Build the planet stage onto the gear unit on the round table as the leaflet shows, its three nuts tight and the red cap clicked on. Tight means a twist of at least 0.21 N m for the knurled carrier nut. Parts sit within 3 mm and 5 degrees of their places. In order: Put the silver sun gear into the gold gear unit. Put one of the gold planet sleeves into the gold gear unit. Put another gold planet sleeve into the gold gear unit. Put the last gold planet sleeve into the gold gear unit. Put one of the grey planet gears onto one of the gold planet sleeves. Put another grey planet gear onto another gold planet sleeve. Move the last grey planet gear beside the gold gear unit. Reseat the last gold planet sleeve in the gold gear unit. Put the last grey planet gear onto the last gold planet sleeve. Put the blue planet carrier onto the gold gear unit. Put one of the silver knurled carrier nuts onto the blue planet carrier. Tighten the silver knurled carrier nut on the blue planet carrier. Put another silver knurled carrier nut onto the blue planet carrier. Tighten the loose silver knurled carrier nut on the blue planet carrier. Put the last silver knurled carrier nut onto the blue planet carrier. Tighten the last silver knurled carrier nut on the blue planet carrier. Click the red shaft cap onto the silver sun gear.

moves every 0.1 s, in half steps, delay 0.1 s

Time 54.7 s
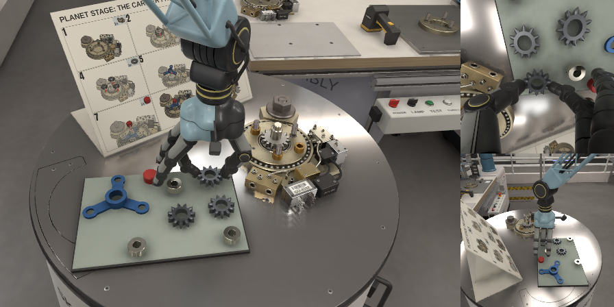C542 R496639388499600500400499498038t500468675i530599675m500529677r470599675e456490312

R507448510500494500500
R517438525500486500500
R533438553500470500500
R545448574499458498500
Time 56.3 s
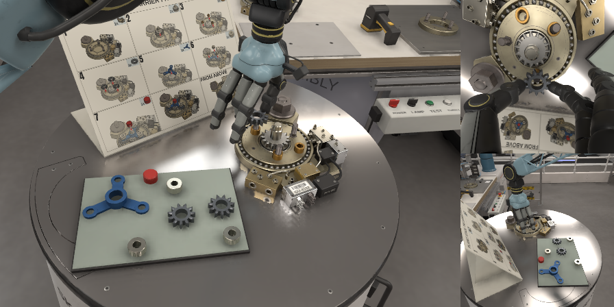C542 R519630426499600500429499430039t500467676i530595677m500529678r470595677e473518328

Rm500482495
R500500500502498499500
R501504502
R500506500500498500500
R500508500
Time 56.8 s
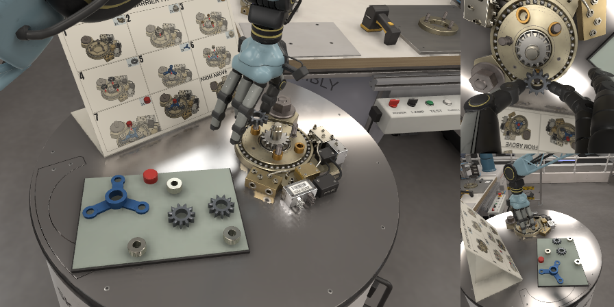C542 R519630426500600500429500429039t500467676i530595677m500529678r470595677e473518328

R500508500t500511497m500483495
R500510500
R499510498
R499510498
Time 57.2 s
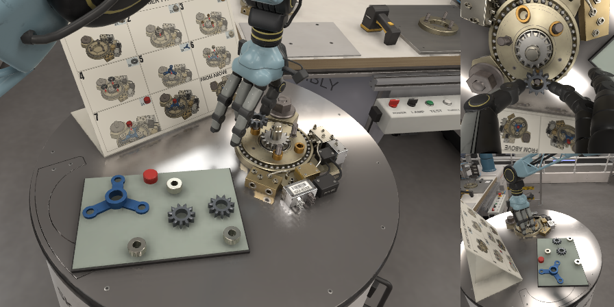C542 R519632426500600500429500429039t500467676i530595677m500529678r470595677e473519329

R499508498
R500508500
R500508500
R502508499
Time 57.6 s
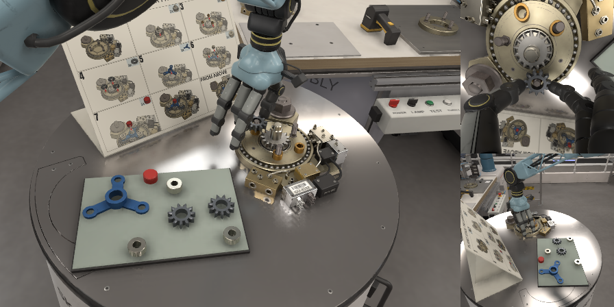C542 R519634426500600500429500429039t500467676i530595677m500529678r470595677e473520329

R501506497
R499504498
R500504500
R500504500
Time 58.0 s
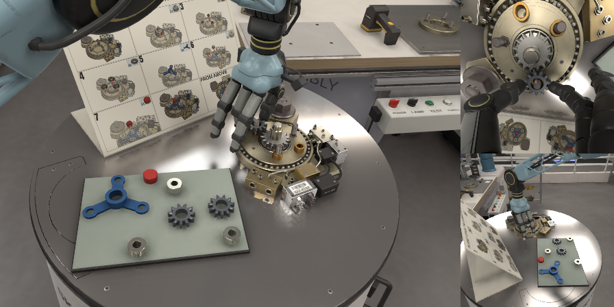C542 R519636426500600500429500429039t500467676i530595677m500529678r470595677e474521329

R500506500
R500506500
R500508500
R500508500
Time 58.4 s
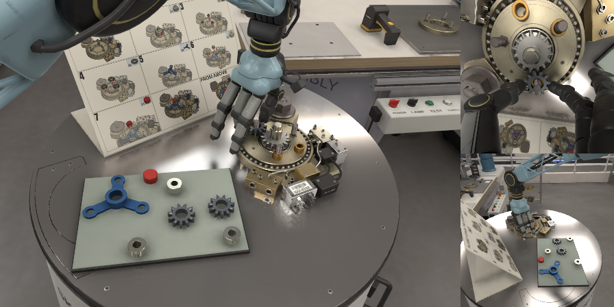C542 R519637426500600500429500429039t500467676i530595677m500529678r470595677e474521330

R499508498
R499508498
R499508498
R500508500e496500508
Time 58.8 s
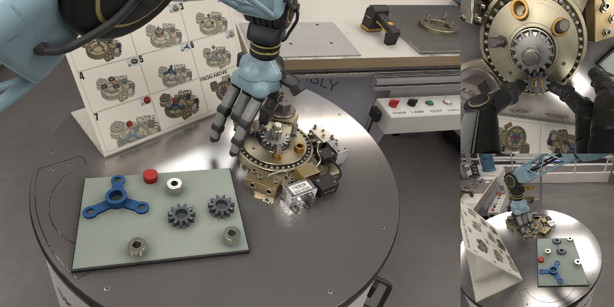C542 R519639426500600500429500429039t500467676i530595677m500529678r470595677e474522330

R500498500e500500500
hold
hold
hold
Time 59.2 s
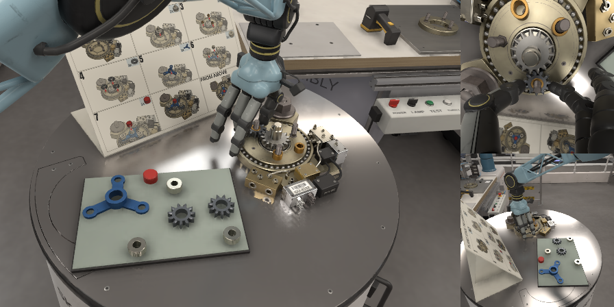C542 R520639426500600500429500429039t500467676i530595677m500529678r470595677e474522330

hold
hold
Rt500506499m500491498
R499496498t500501500m500499500
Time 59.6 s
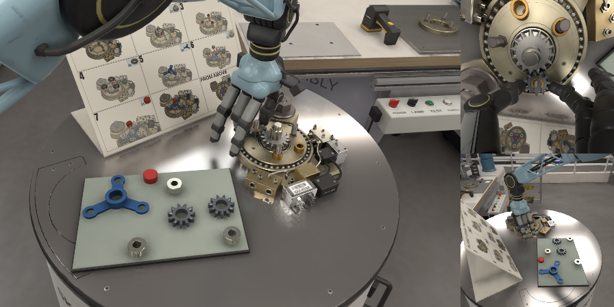C542 R519639426500600500429500429039t500467676i530595677m500529678r470595677e474522330

R500494500t500499500m500501500
R499488498
R498468494t500499500m500500499
R496448483t500498500m500501500
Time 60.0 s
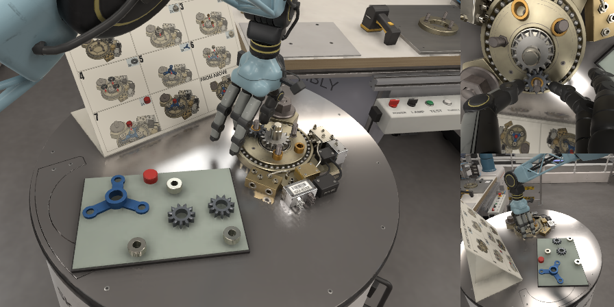C542 R519637426500600500429500429041t500466676i530595677m500531678r470595677e474522330

R484450443500504500500t500495500i500514493m500506500r500514493
R472468401500506500500t500494500i500520488m500507501r500520488
R464484375500508500500i500520487m500506500r500520487
R462490369500508500500i500516488m500503500r500516488
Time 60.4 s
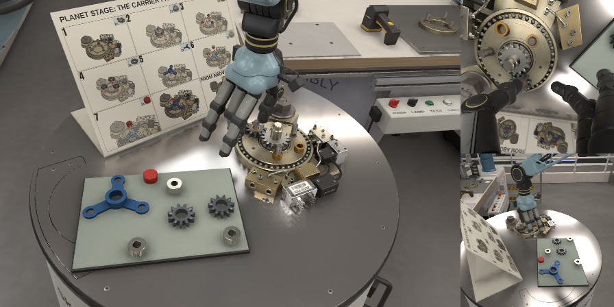C542 R516629413501600500428501431051t500462676i530609669m500536678r470609669e471510320

R461498370499508503500i500511491r500511491
R461504370499508503500i500508494r500508494
R462512371498508501500
R465518379498508501500
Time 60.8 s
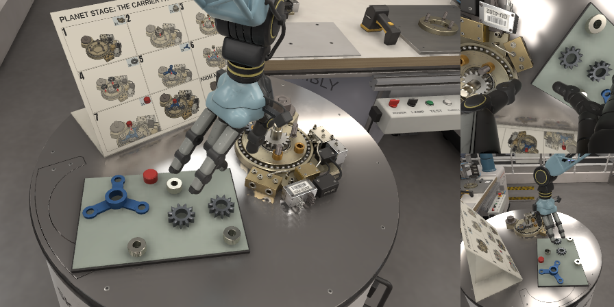C542 R508629386501600501424502435054t500460676i530624658m500538678r470624658e465494302

R472528408
R483536439498504504500
R493528471
hold
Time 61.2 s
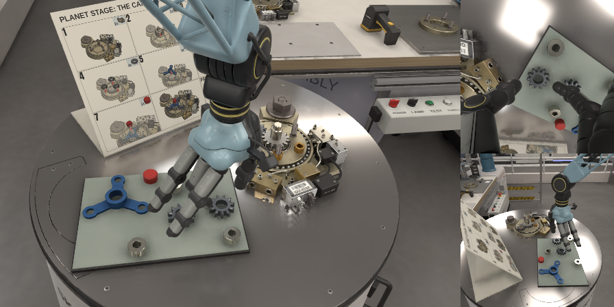C542 R503635369500600501421501438054t500460676i530624657m500538678r470625657e461488293

hold
hold
R501512502
R501524502
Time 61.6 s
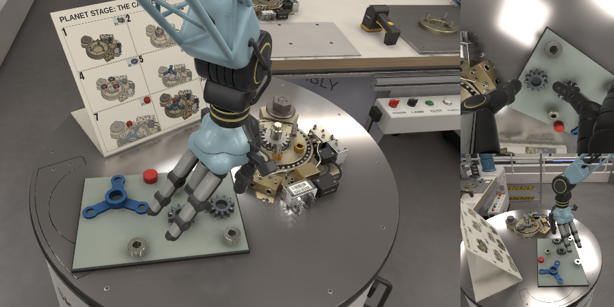C542 R503635369500600500421500438054t500460676i530624657m500538678r470624657e462488293

R500528500e507512517
R500526500e506510516
R500520500
R502514499
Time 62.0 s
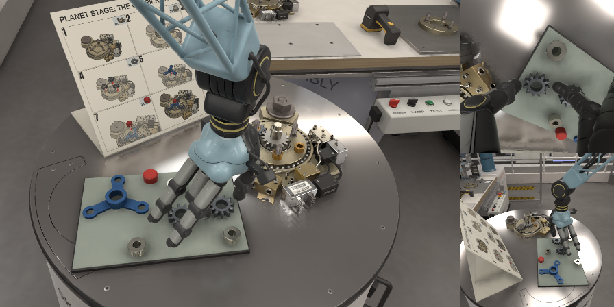C542 R502641369500600500421500438054t500460676i530624657m500538678r470624657e463490295

R502508499
hold
hold
Rt500504500m500497500
R499502498498500501500t500505500m500496500
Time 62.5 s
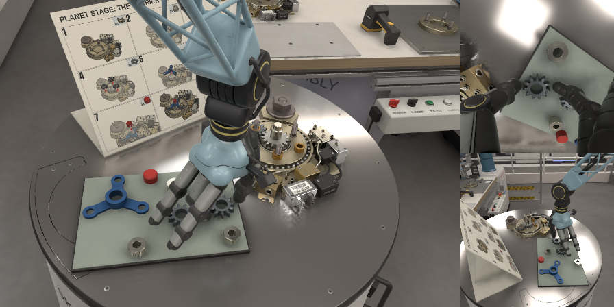C542 R503642369499600500421499438054t500460676i530624657m500538678r470624657e464491296

Rt500505500
Rt500501500m500496500
Rm500496501
hold
Rm500495500
Rm500495500
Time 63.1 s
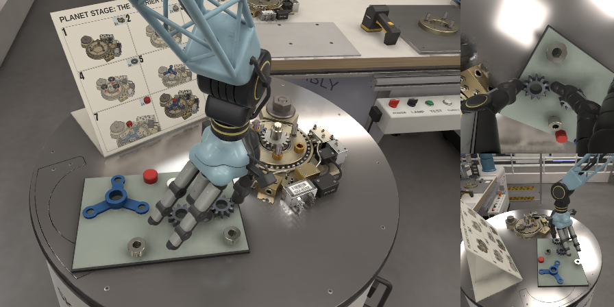C542 R503642369499600499421498438049t500462676i530624657m500534678r470624657e465491296

Rt500506499m500491498
Rt500517495i500497503m500475492r500496503
Rt500527491i500493506m500463485r500493506
R497498499t500526491i500491508r500493506
R496494498t500527492i500492506m500470488r500492506
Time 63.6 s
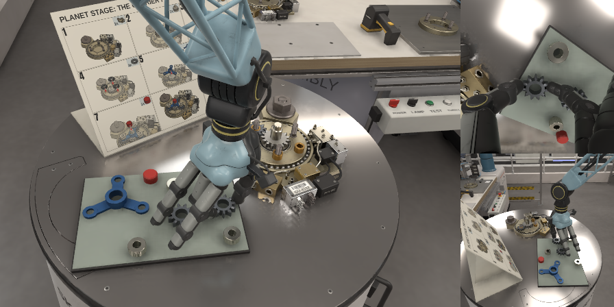C542 R503642369499600499421499438039t500464676i530622660m500526676r470621660e465492296

R496488498t500525492i500491506m500472489r500492506
R497482499t500524493i500494504m500473490r500492506
R500480500t500522494i500498501m500473490r500492505
R500486500t500520494m500475490
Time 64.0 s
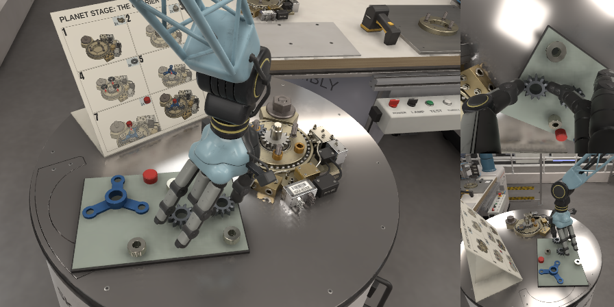C542 R502640369499600499421499438038t500466675i530606671m500527677r470612667e464491295

R500492500t500518495m500476492r500497502
Rt500517495m500478492r500495503
Rt500516496i500505497m500479493
R500498500t500515496m500480493r500497501
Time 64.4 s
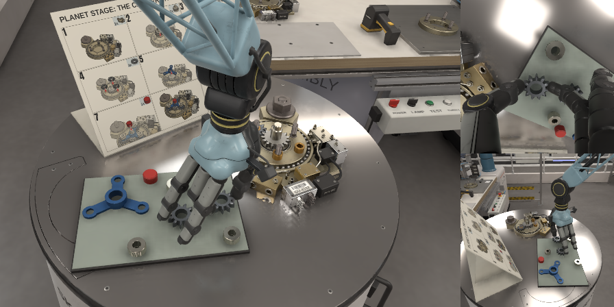C542 R502639369499600499421499438038t500466675i530603674m500528677r470606672e463490295

R500486500t500514496m500481493r500498501
R504472502500502500500r500498501
R512458514500508500500r500496502
R523452528500516500500
